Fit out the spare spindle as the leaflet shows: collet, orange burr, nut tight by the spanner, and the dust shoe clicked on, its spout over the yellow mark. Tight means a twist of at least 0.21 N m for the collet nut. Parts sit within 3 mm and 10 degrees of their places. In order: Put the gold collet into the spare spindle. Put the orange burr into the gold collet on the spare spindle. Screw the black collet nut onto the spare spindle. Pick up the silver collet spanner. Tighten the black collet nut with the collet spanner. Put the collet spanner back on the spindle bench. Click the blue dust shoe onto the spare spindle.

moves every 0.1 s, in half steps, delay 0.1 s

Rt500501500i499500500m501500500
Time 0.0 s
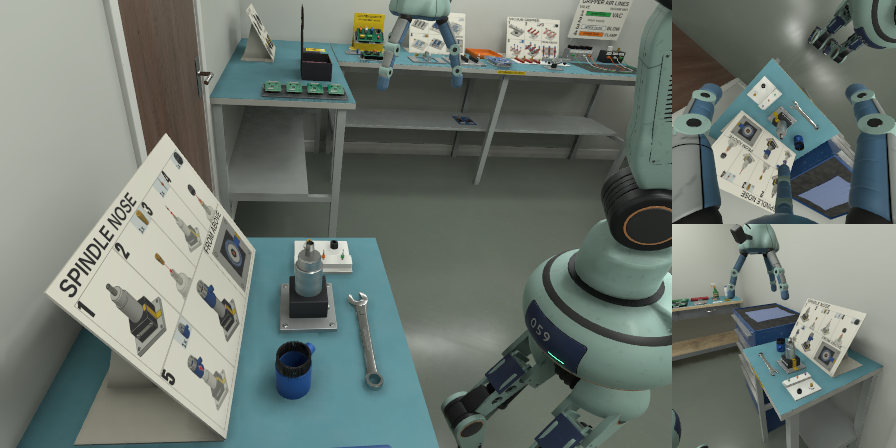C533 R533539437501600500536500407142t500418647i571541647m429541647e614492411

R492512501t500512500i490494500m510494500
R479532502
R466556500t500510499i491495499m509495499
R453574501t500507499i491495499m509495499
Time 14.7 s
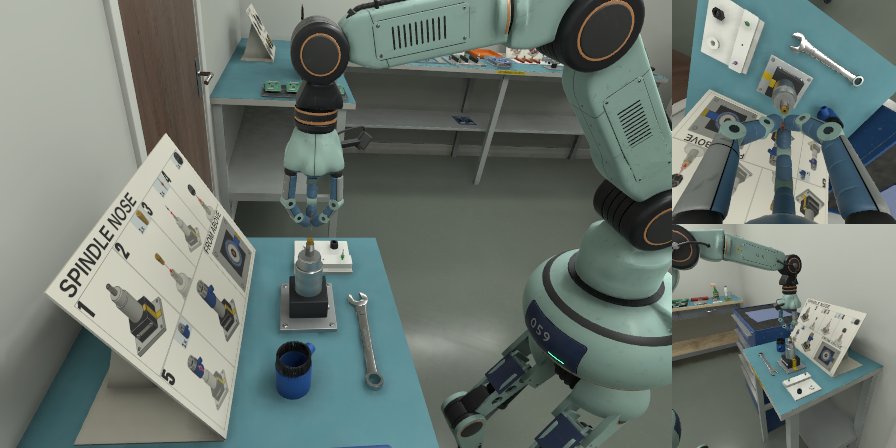C533 R495587393501600500505500400004t500489646i508504646m491505646e581511402

R501512497502500506500
R503520497504500511500
R503518497504500509500
R501514497502500506500
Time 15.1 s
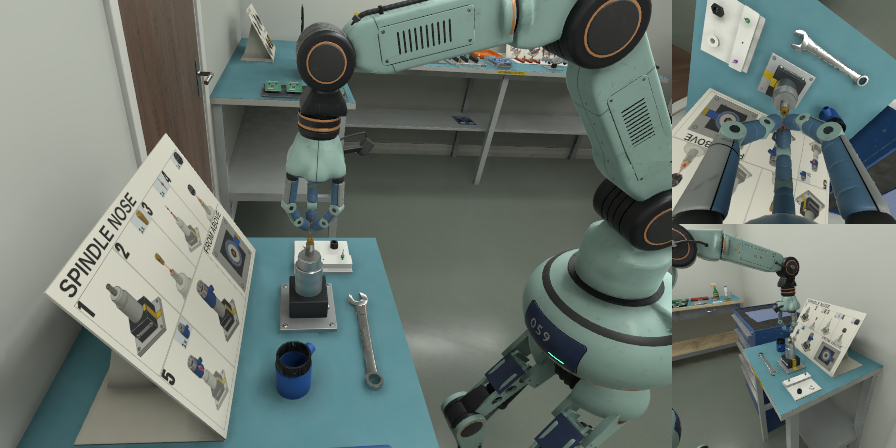C533 R496590393497600502505502400004t500489646i508504646m491505646e583510401

R500512500
R500512500
R500514500
R500516500
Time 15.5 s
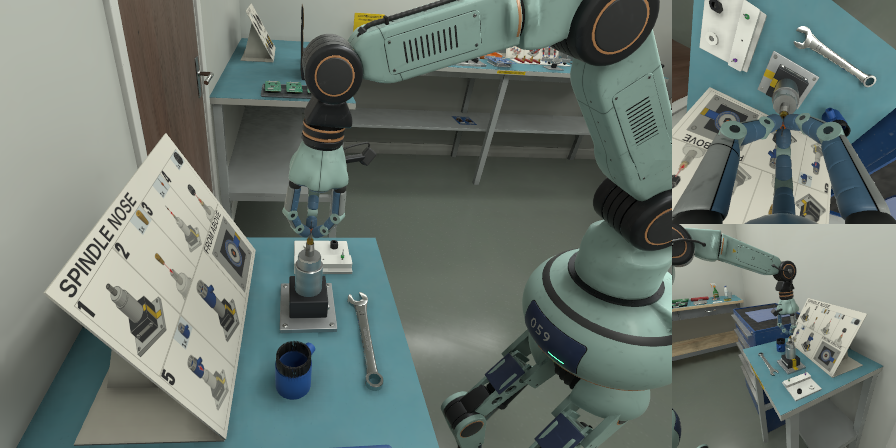C533 R496592393494600503505503400004t500489646i508504646m491505646e584509401

R500514500
R500512500
R500508500
hold
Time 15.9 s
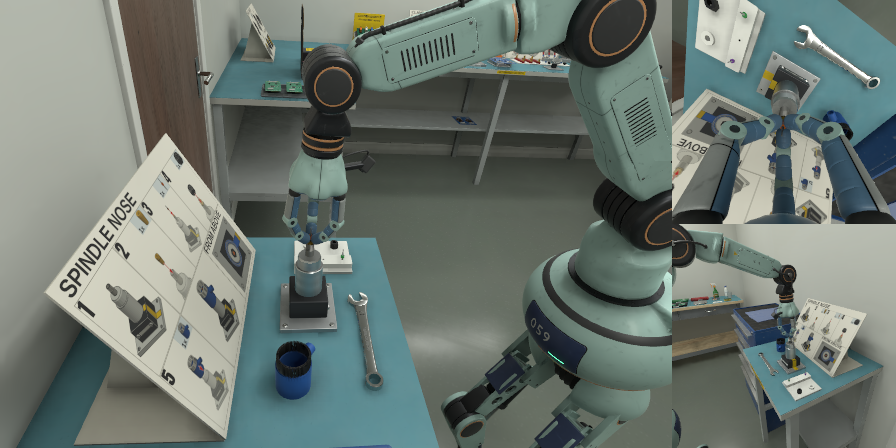C533 R496596393494600503505503400004t500489646i508504646m491505646e583510401

Ri496499499m503498499
hold
Rt500502499i497499499m502499499
Rt500501499i499499499m501499499
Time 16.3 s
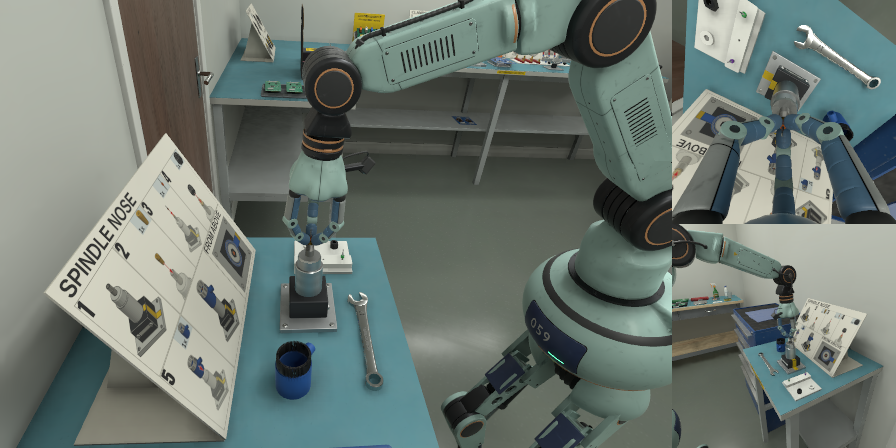C533 R496596393494600502505503400004t500489646i508504646m491505647e583510401

Rt500499500i501500500m499500500
Rt500497500i503502500m497501500
Rt500495500i505503500m496503500
Rt500489500i512507500m490506500
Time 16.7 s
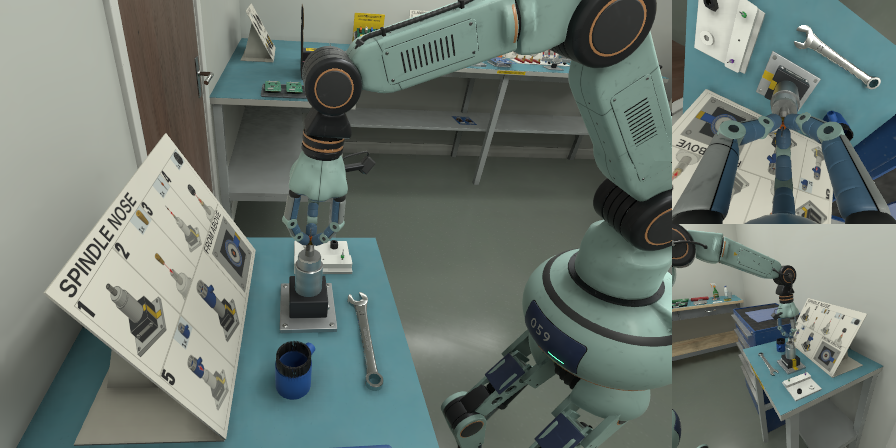C533 R496596393494600502505503400007t500487646i509504646m489505647e583510401

Rt500492500i510506500m492505500
Ri506504500
Rm498502500
Rm500501500
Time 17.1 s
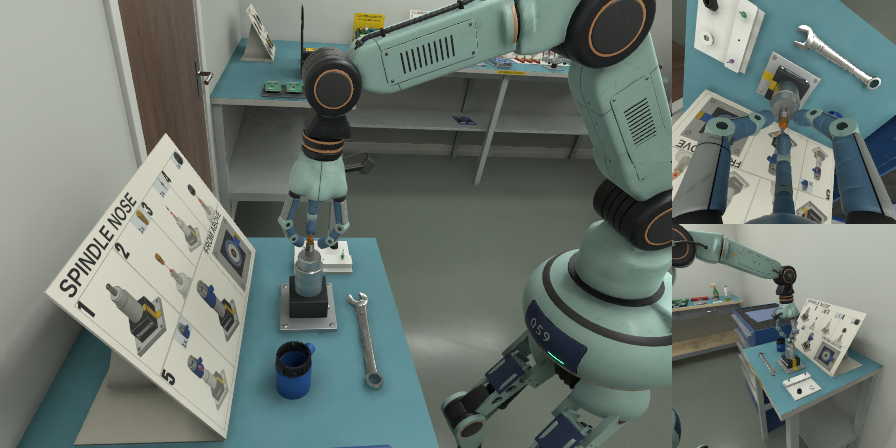C533 R496596393494600503505503400027t500478646i519510646m481510646e583510401

R500498500
R500482500
R500466500
R501462508500496500500
R504468520500492500500
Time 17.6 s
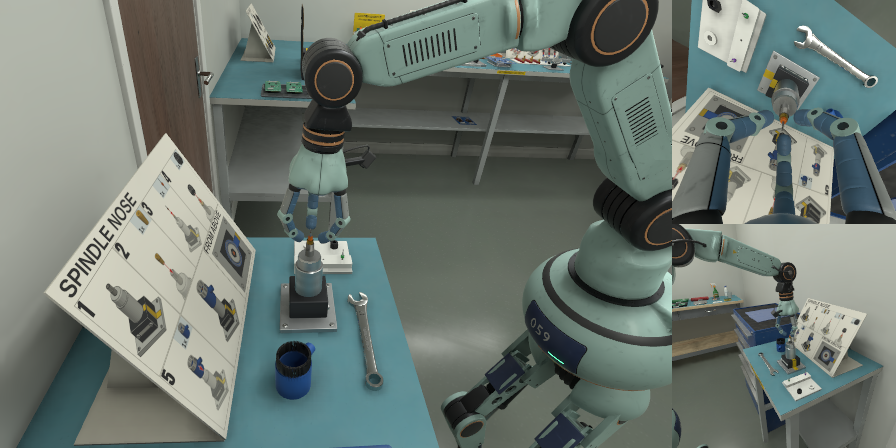C533 R496592393494600503505503400028t500478646i519511646m481511646e584509401

R512482547499484498500
R518498573499474496500
R522504590499468496500
R524506600500464496500
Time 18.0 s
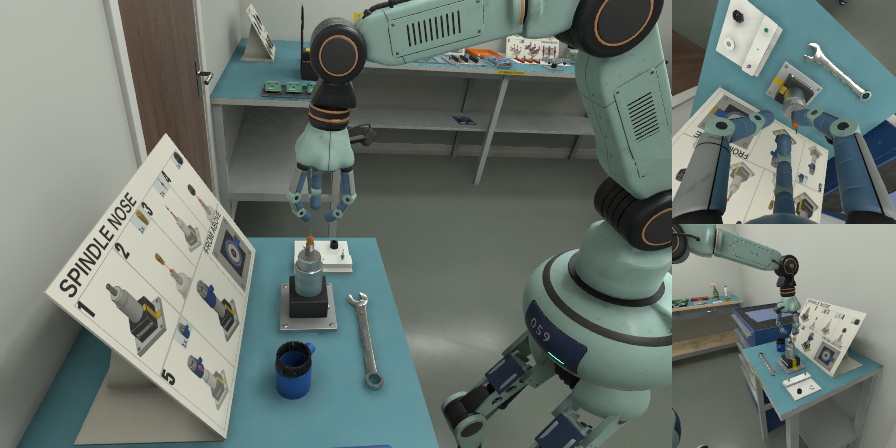C533 R498588402495600501518502402028t500478646i519511646m481511646e586506405

R525510602500460496500
R524518600500460496500
R522536588500466496500
R518554573502474495500
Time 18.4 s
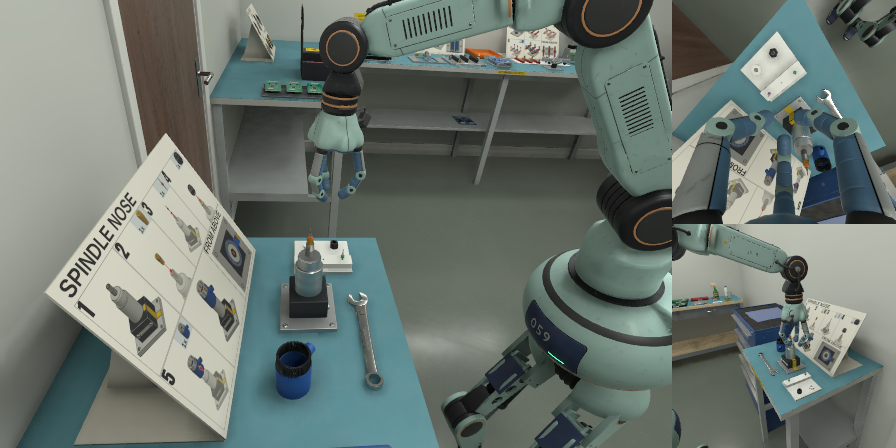C533 R504591424498600499546500411028t500478646i519511646m481511646e588505412

R512572553503486497500
R508584538
R505586524
R504582516501500502500
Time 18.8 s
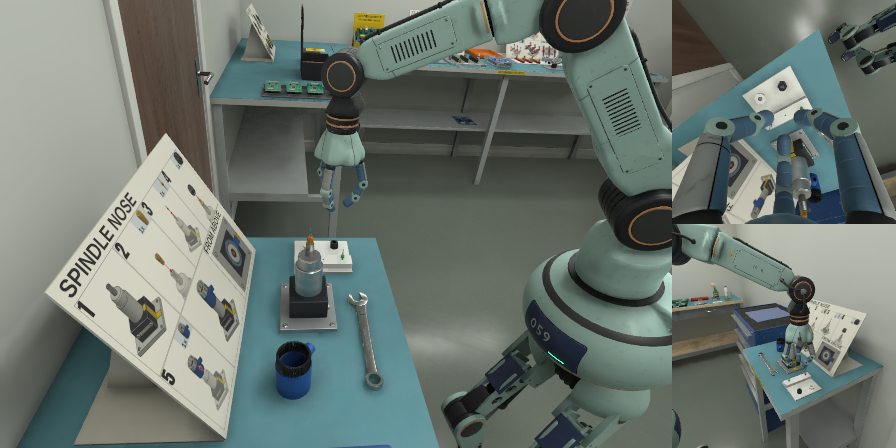C533 R507606437501600499556499417028t500478646i519511646m481511646e584508417

R504566509
R502546506
R501522502
R500506500
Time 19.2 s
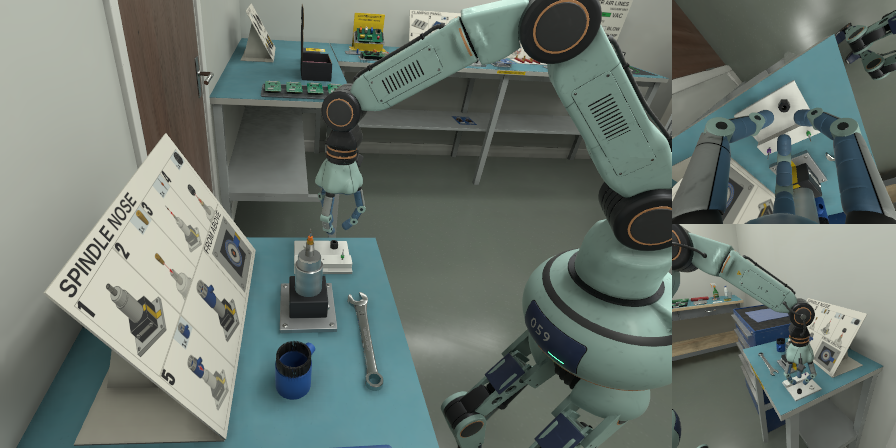C533 R508620439500600499556499417028t500478646i519511646m481511646e579512419

R500500500
hold
R500502500
R500520500
R500536500500498500500
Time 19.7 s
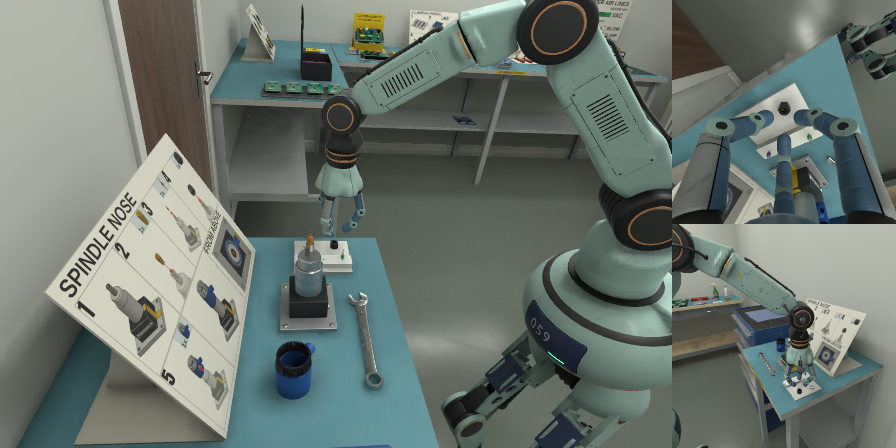C533 R508622440500600499556500417028t500478646i519511646m481511646e579513419

R500538500
R500530500
R500526500
R500524500
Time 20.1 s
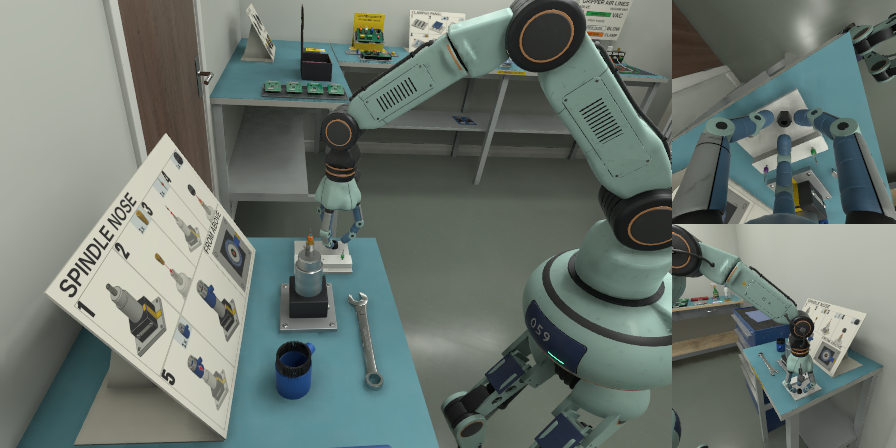C533 R508629440500600499557499418028t500478646i519511646m481511646e576516420

R500514500
hold
hold
Rt500504500i496498500m504497500
hold
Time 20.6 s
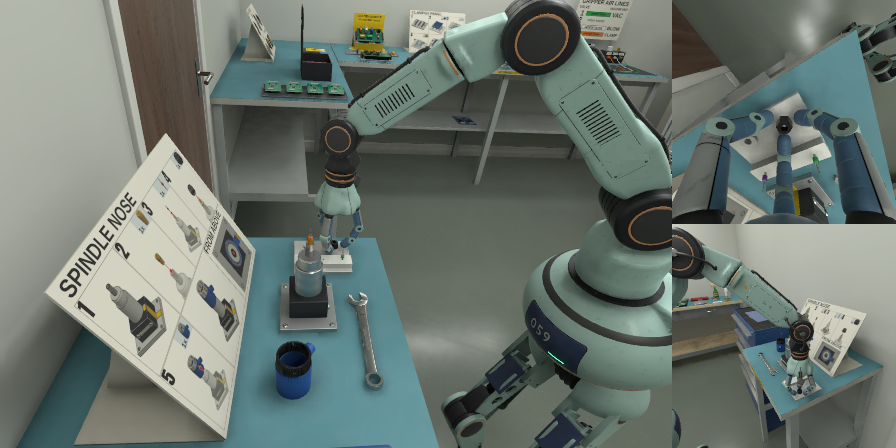C533 R508632440500600499557499418028t500478646i519511646m481511646e575517420

Rt500504500
Rt500504500i496498500m504498500
Rt500504500i496498500m504498500
Rt500504500i496498500m504498500
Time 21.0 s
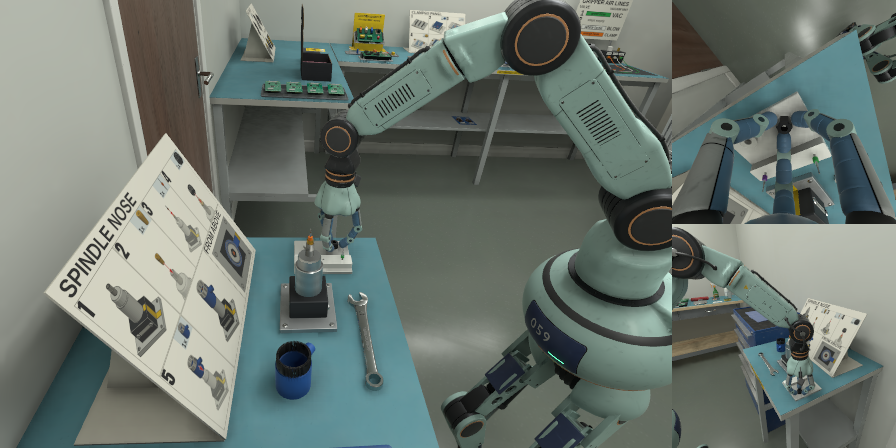C533 R508632440500600499557499418019t500483646i516509646m485508646e575517420

Rt500504500i495498500m504497500
Rt500501500i498499499m502499499
R500502500t500503498i494497497m506497497
Rm506496496
R500494500t500504498
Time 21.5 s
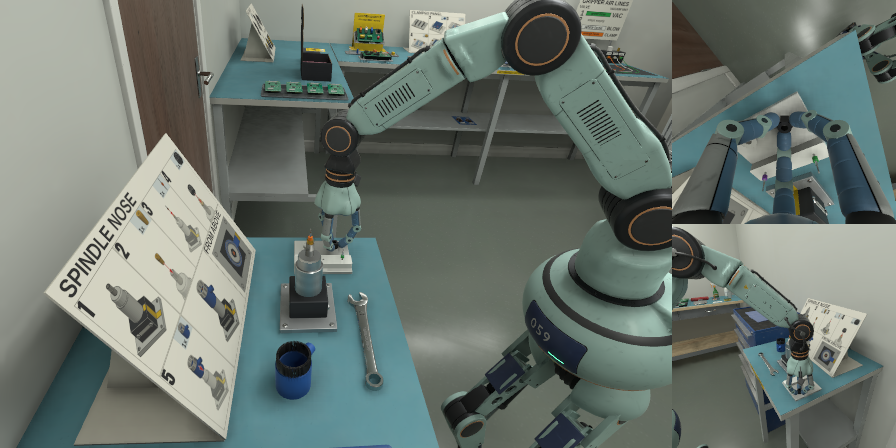C533 R508632440500600499557499418014t500485647i514508647m487508647e575517420

R500482500m505497497
R500472500
R500468500
R500466500500498500500
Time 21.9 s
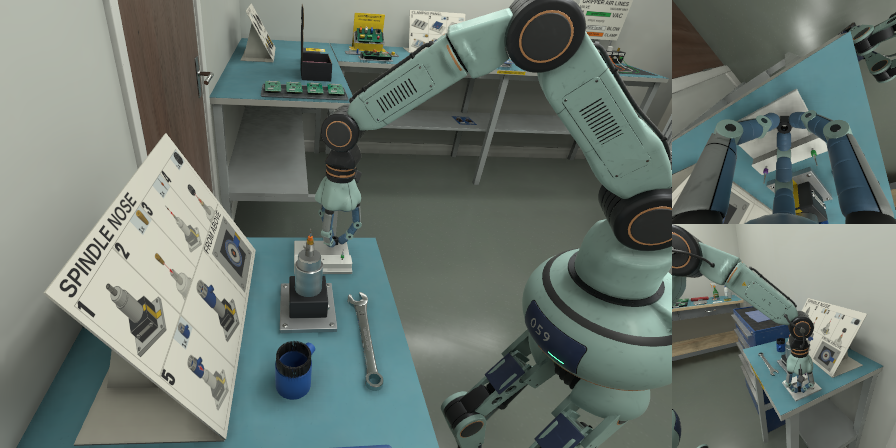C533 R508629440500600499557500418013t500485646i513507647m488507646e576515420

R499466496500496500500
R498456490500492500500
R495436483499486498500
R492416475500478500500
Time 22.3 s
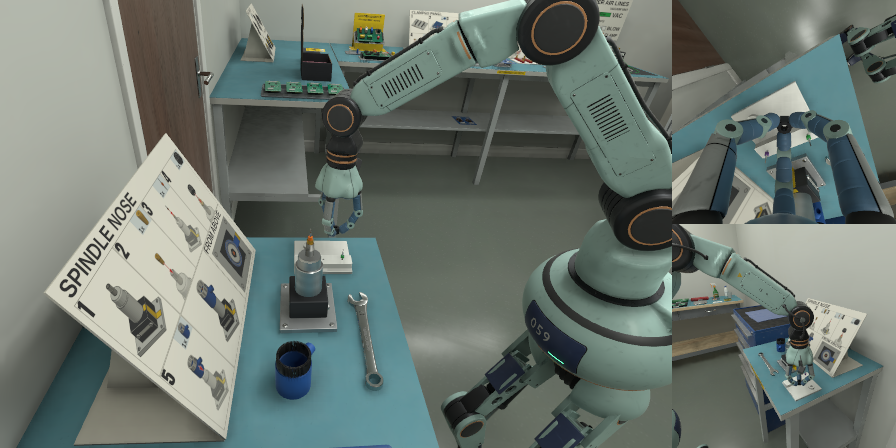C533 R507620439500600500560500420013t500486646i513507647m488507646e580512419

R493408471500476500500
R493402464500472500500
R489408455500470500500
R484422442499470498500
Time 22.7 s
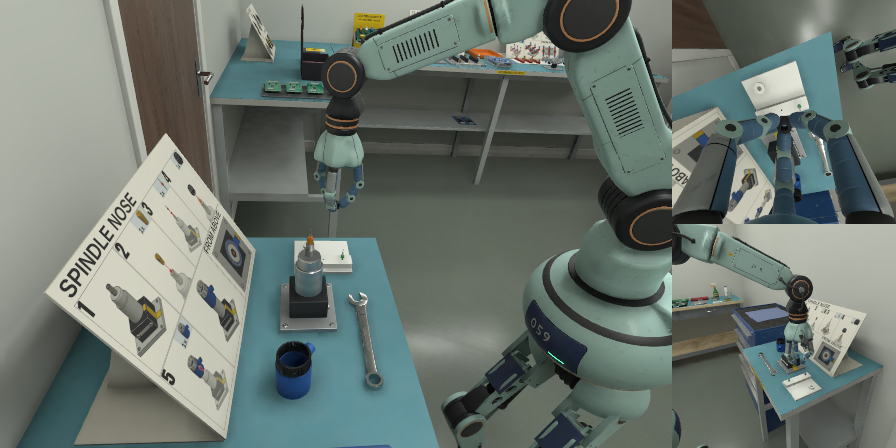C533 R506600432500600500573500432013t500486646i513507647m488507646e586507415

R481442428499468498500
R477462414500468500500
R475484409500470500500
R476498406500472500500
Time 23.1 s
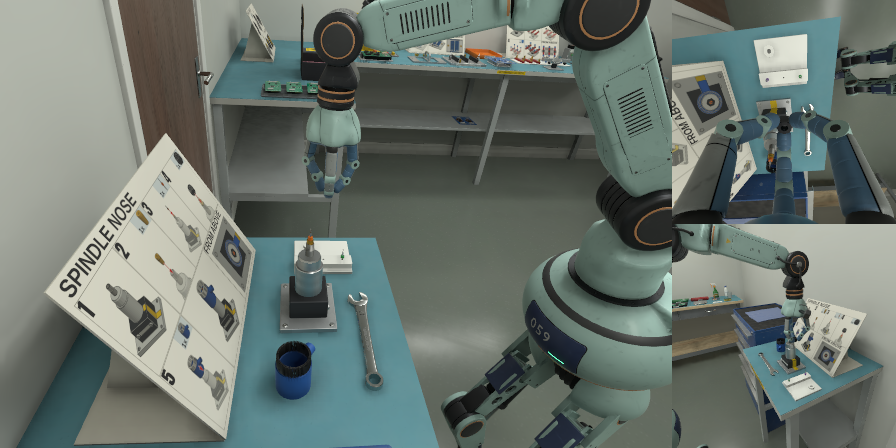C533 R502586417500600500587500451013t500486646i513507647m488507646e587506410

R478506412498474501500
R480504422498478501500
R485504444498484501500
R491502467498490501500
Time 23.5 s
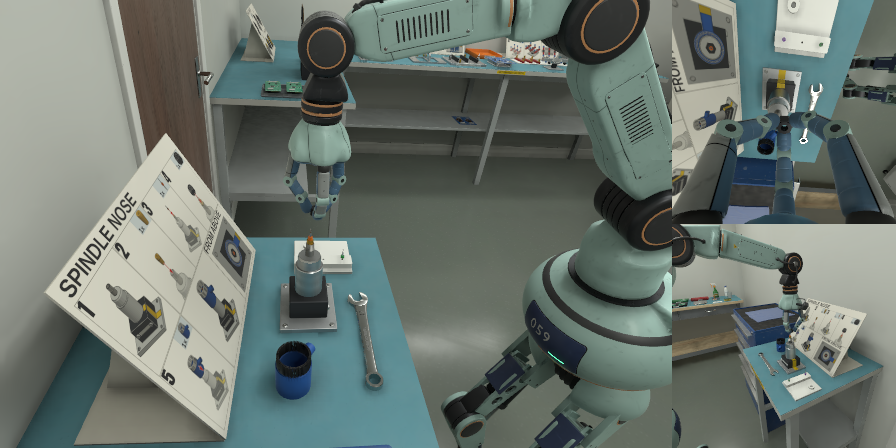C533 R497586397500600500595500470013t500486646i513507647m488507646e582510403

R497502486
hold
hold
hold
R500510500
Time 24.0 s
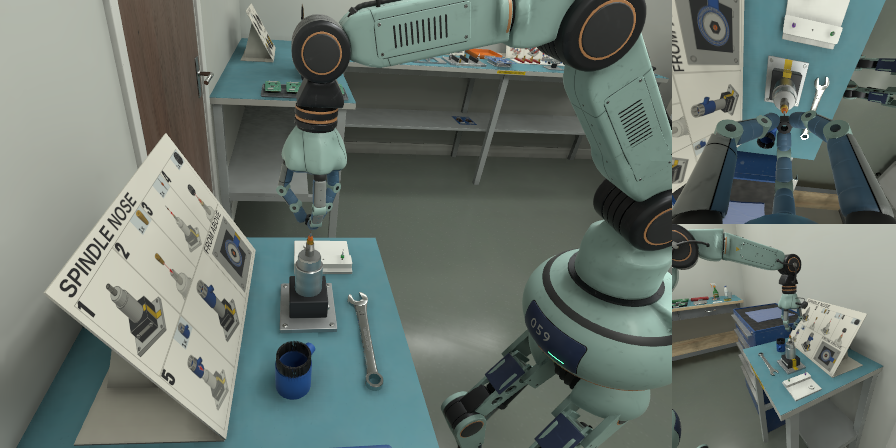C533 R495587393500600499597500474013t500486646i513507647m488507646e581511402

R500520500503500501500
R500524500
R500524500
R500522500
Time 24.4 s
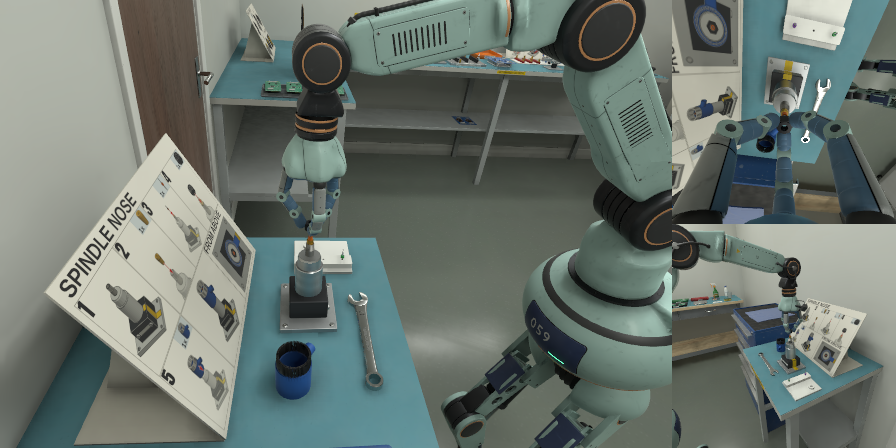C533 R495590393500600500597501474013t500486646i513507647m488507646e581511401

R500518500
R500516500
R500512500
R500510500
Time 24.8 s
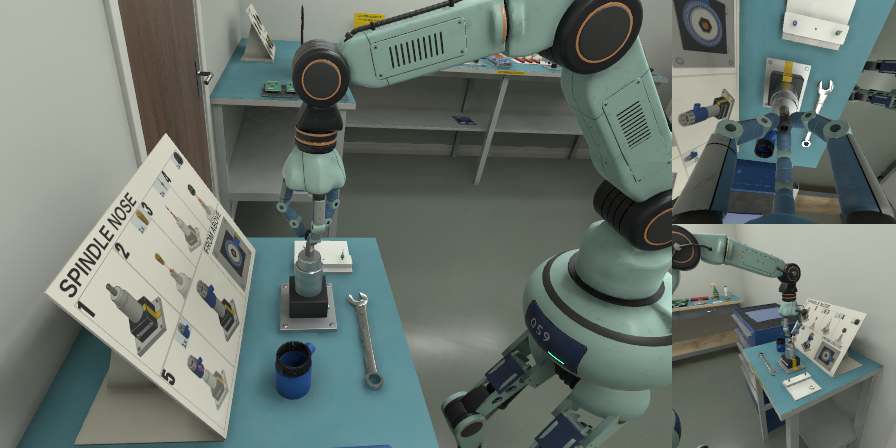C533 R495595393500600501597501474013t500486646i513507647m488507646e580512401

R500510500
hold
Ri495496497m504497498
hold
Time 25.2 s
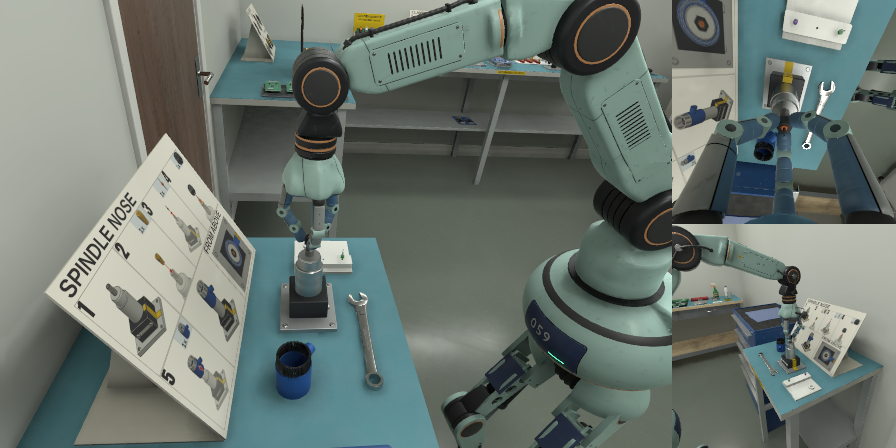C533 R495597393500600500597501474013t500486646i513508647m488507646e580512401

hold
R498500501500544500500
R498500501499590498500
R498500501499606498500
R498500501500606500500
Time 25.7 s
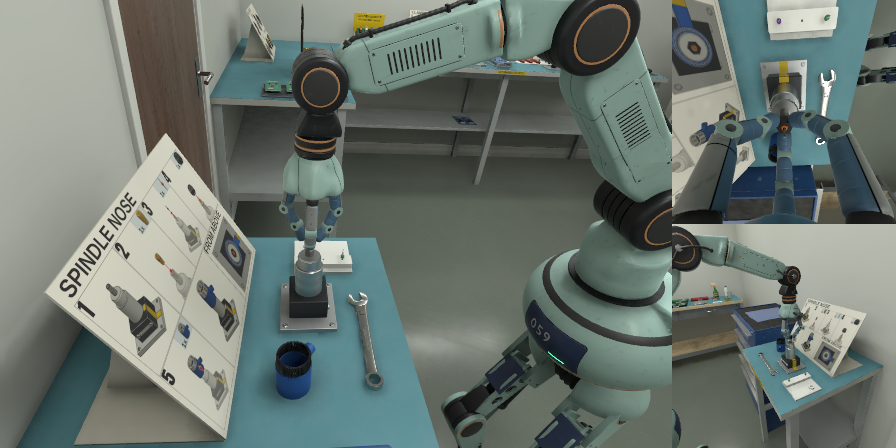C533 R495597393500600501583500444013t500486646i514507646m488508646e579512401

R500500500500606500500
R500500500499606498500
R501500502499606498500
R501500502500606500500i494498497m504496498
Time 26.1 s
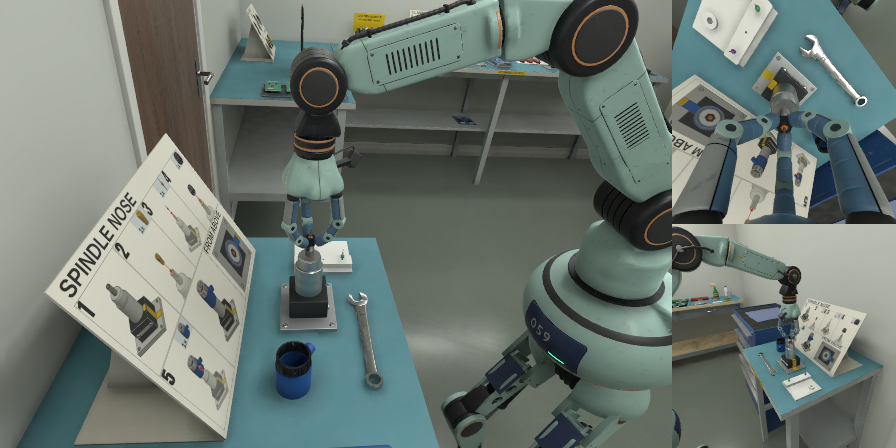C533 R495597393501600501517500401013t500486646i514507646m488508646e579513401

R500500500500604500500
R500500500499604498500
R500500500499606498500
R500500500500604500500
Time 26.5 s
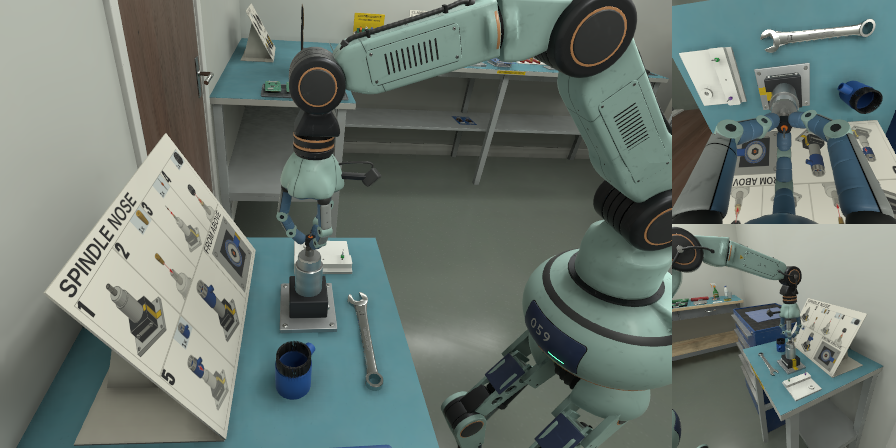C533 R495597393501600500449501414013t500486646i514507646m488507646e579513401

R500500500500604500500
R500500500497606499500
R500500500497606499500
R500500500500604500500
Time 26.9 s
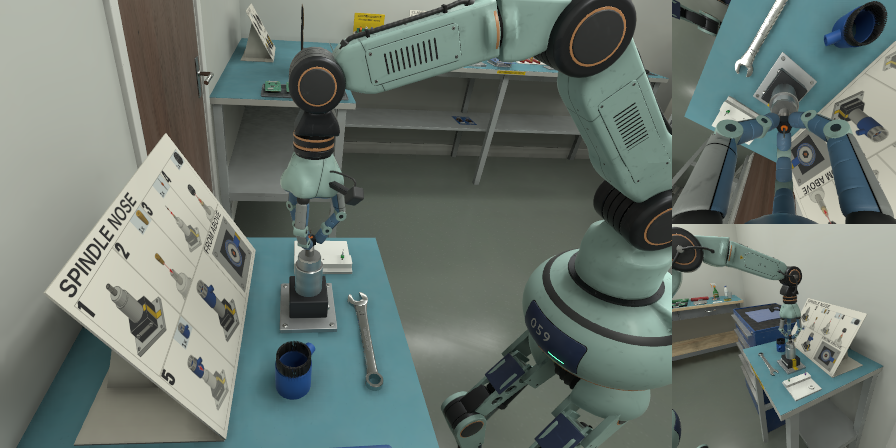C533 R495597393501600499401501488013t500485646i514507646m488507646e579513402

R500500500500604500500
R500500500499606498500i494499498
R500500500499606498500
R500500500500604500500
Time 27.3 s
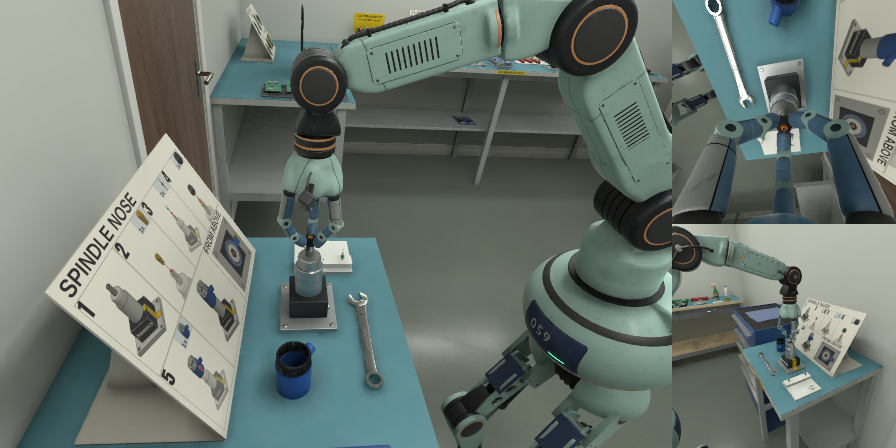C533 R496597393501600499423502564013t500485646i514507646m488507646e579513402

R500500500500604500500
R500500500500606500500
R500500500499606498500
R500500500499606498500
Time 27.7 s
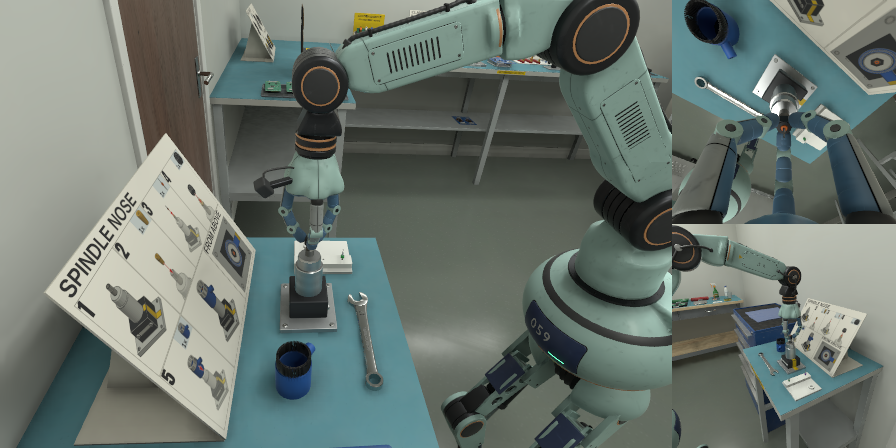C533 R496597393500600499482501598013t500485646i513507646m488507647e580512402

R498500501500604500500
R500500500500600500500
R500500500500562500500
hold
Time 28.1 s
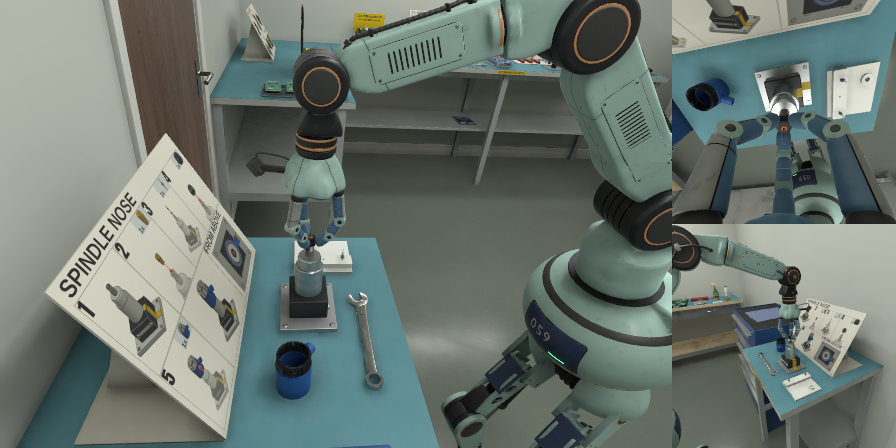C533 R496597393499600499565501576013t500485646i513507646m487507647e580512402

hold
R500500500500500500500
Ri496498498
Rt500503498i497498498m503497498
Rt500501499i499499499m501499499
Rt500499500i501501500m499501500
Rt500497500i502502500m497502500
Rt500495500i504503500m496502500
Rt500496500i503502500
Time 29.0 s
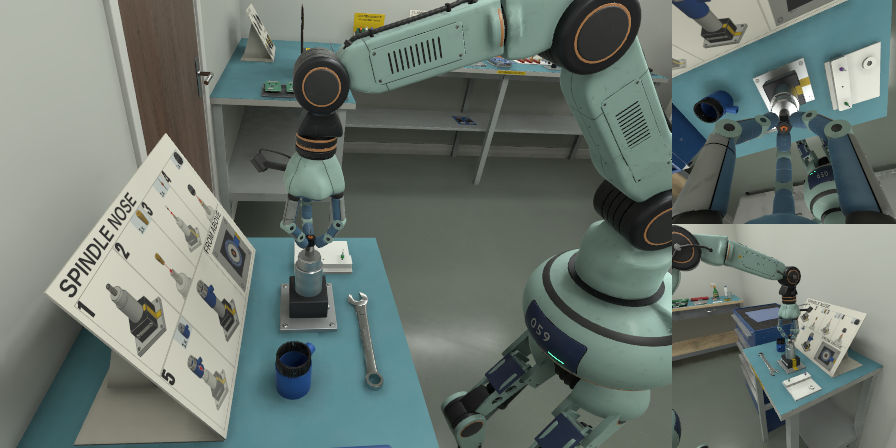C533 R495597393499600499572501570016t500484646i514508646m486508647e580512402

Rm497502500
hold
R500500500500492500500m499501500
R500500500500452500500
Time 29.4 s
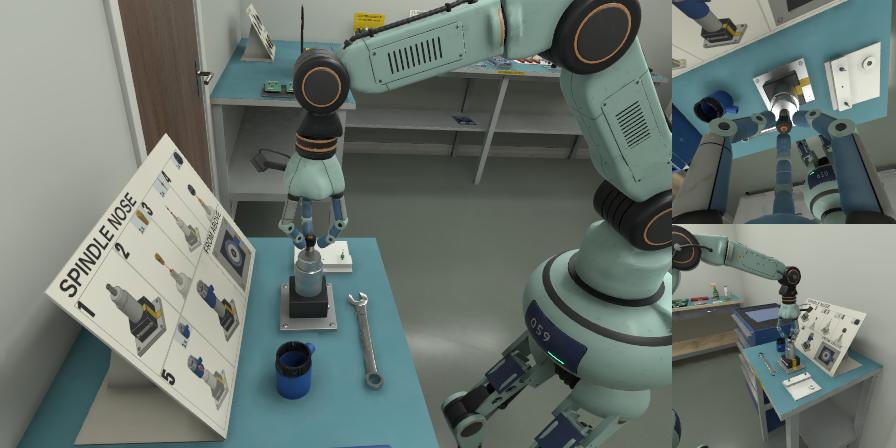C533 R495597393499600499572501570024t500480646i517510646m482510647e580512402

R498500501500410500500
R498500501501392502500
R500500500501386502500
R502500499500386500500
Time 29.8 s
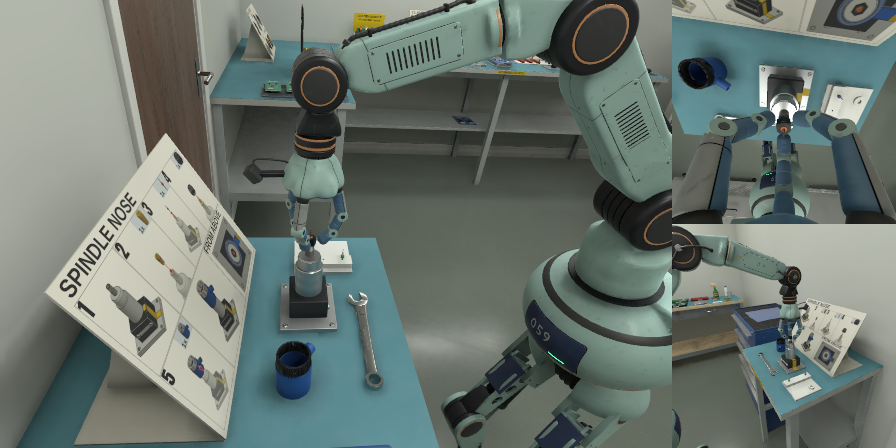C533 R495597393500600499522501597024t500480646i517510646m482510647e580512402

R500500500500386500500
R498502501501386502500
R500500500501386502500
R500500500500386500500
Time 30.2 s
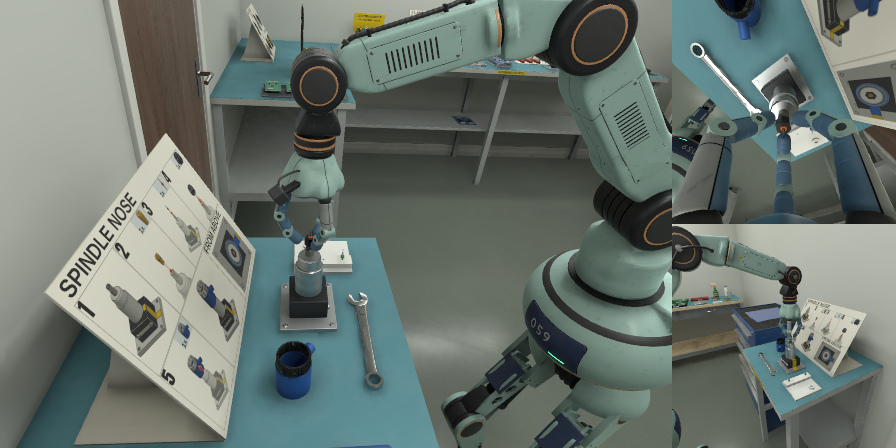C533 R495597393500600499440501580024t500480646i517510646m482510647e579512402

R500500500500384500500
R500500500501386502500
R500500500501384502500
R500500500501388502500
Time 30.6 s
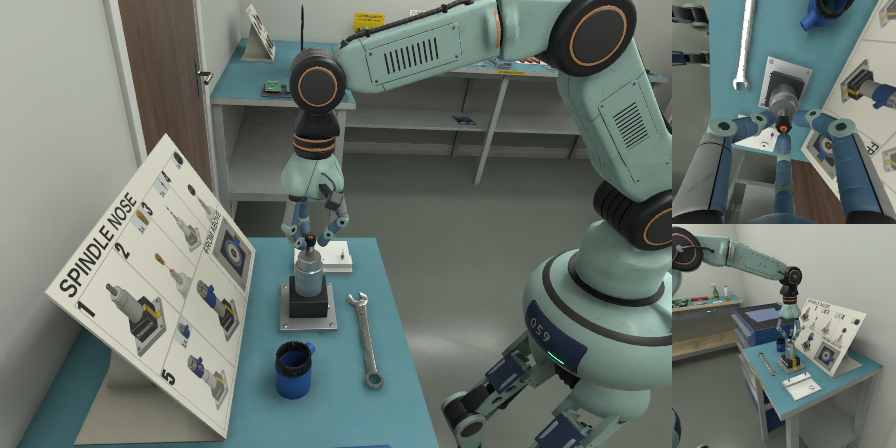C533 R495597393501600499400501504024t500480646i517510646m482510647e579513402

R500500500501388502500
R500500500501384502500
R500500500503388501500
R500500500503384501500
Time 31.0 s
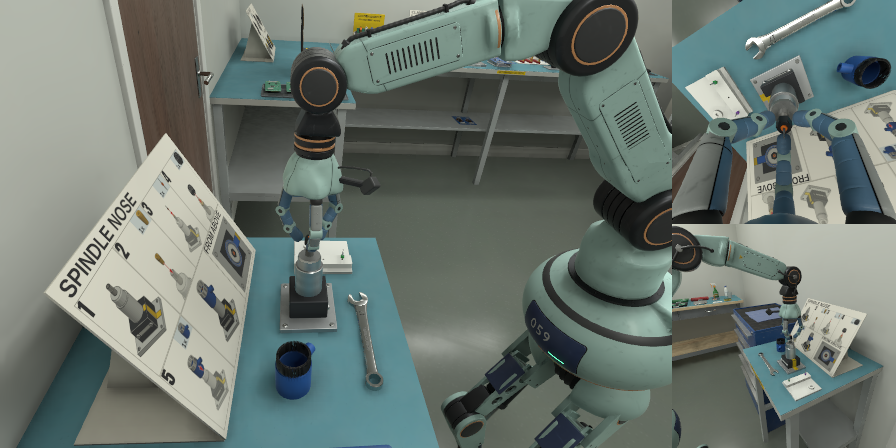C533 R495597393500600499432500427024t500480646i517510646m482510647e579512402

R500500500500384500500
R500500500500386500500
R500500500501388502500
R500500500501386502500
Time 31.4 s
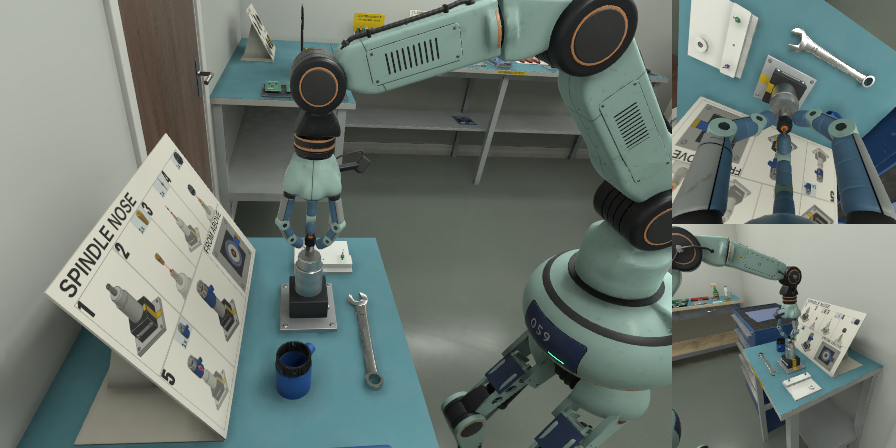C533 R495597393501600500513500401024t500480646i517510646m482510647e579513401

R500500500500386500500
R500500500500386500500
R500500500501394502500
R500498500501434502500
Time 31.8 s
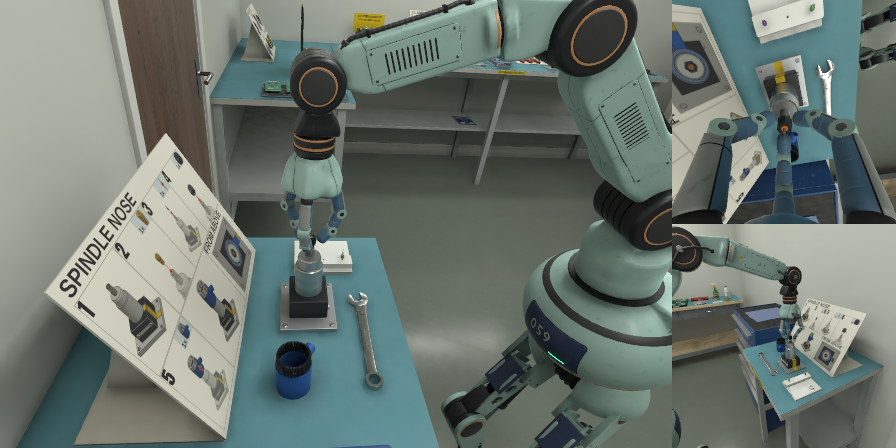C533 R495597393501600500584499446024t500480646i517510646m482510647e579513401

R500500500500478500500
hold
R500500500500500500500
hold
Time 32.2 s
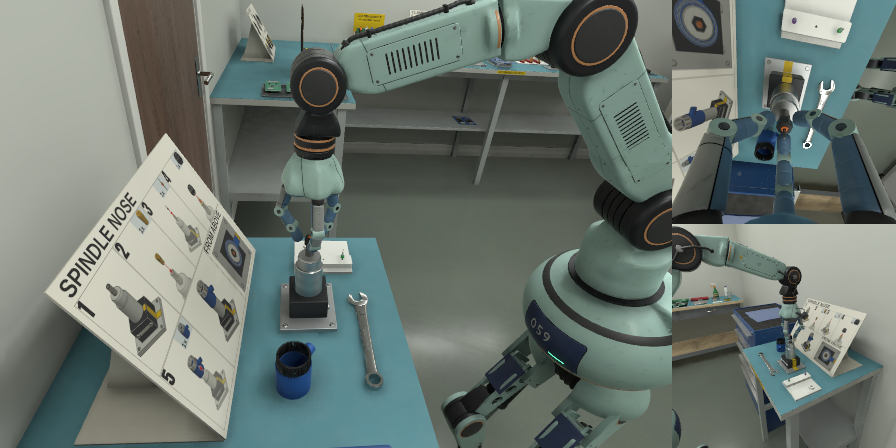C533 R495597393500600500596499473024t500480646i517510646m482510647e579513401

Rt500504500i496498500m504498500
hold
Rt500504500i496498500m504498500
Rt500504500i496497500m505497500
Rt500504500i496497500
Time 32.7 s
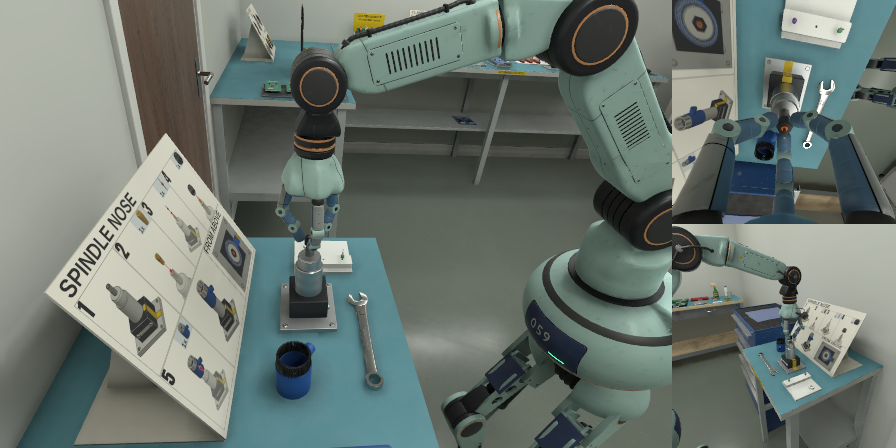C533 R495597393500600500596500473017t500484646i514508647m485508647e579512401

Rt500504500i501500500m501500500
Rt500502499i496498498m504498498
Rt500503498i493496496m506496496
R500502500500508500500i494497497m506497497
R500500500500544500500t500502499i495497498m504497498
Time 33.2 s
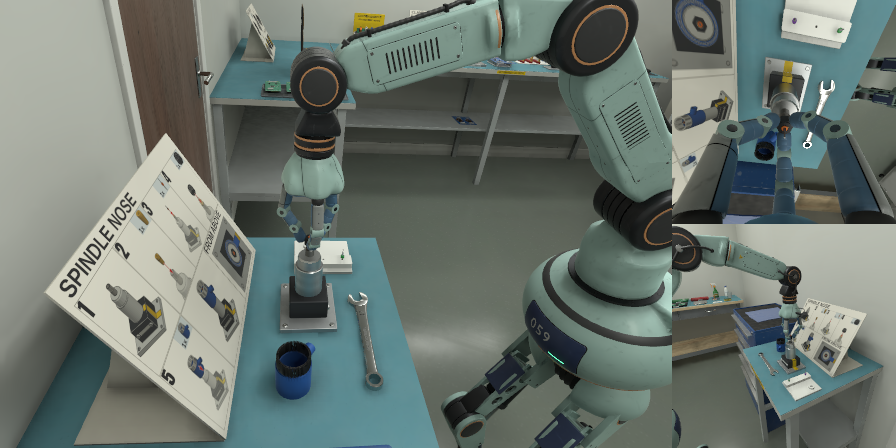C533 R495597393500600500596500473014t500486647i513508647m487508647e579512401

R501500502500584500500t500502499
R501500502499602498500i495498498
R501500502499606498500
R498500501500606500500t500504498m505497497
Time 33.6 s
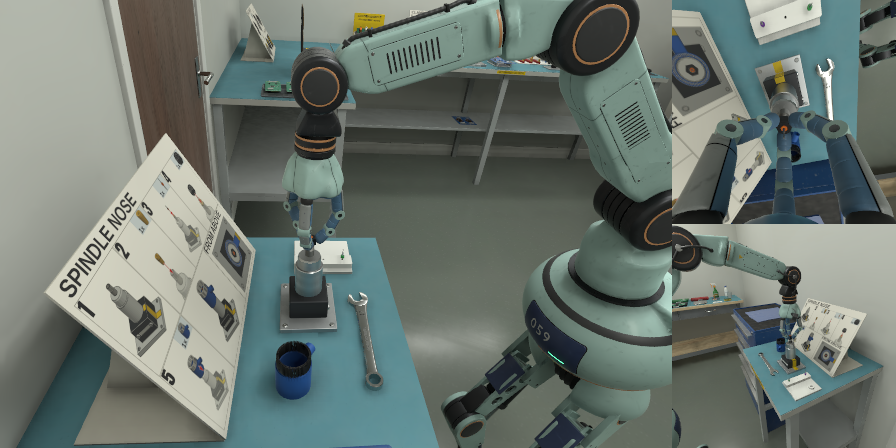C533 R495597393500600500569499427014t500485646i513507647m487507647e579512401

R500500500500604500500i494498497m506496497
R500500500499604498500
R500500500499604498500m505496497
R500500500500606500500
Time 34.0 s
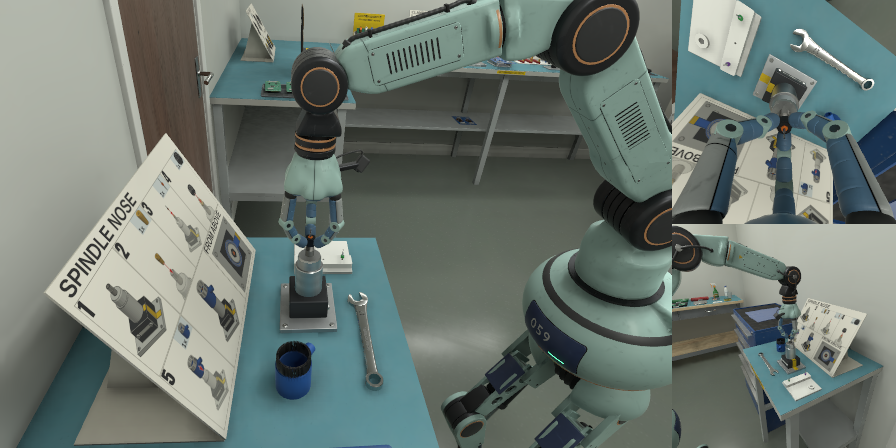C533 R495597393500600500495500400013t500486646i513507647m487507647e579512401

R500500500500604500500
R500500500499604498500
R500500500499604498500
R500500500500606500500
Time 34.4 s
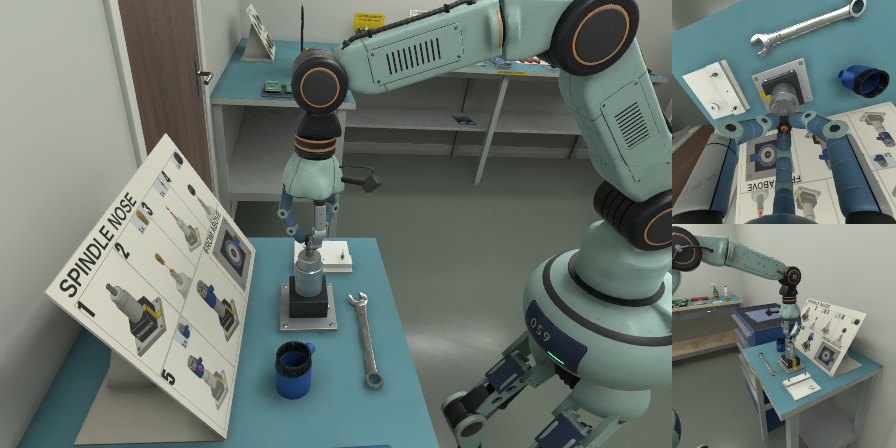C533 R495597393501600500425500434013t500486646i513507647m487507646e579513401

R500500500500606500500
R500500500498606501500
R500500500498606501500
R500500500499604498500
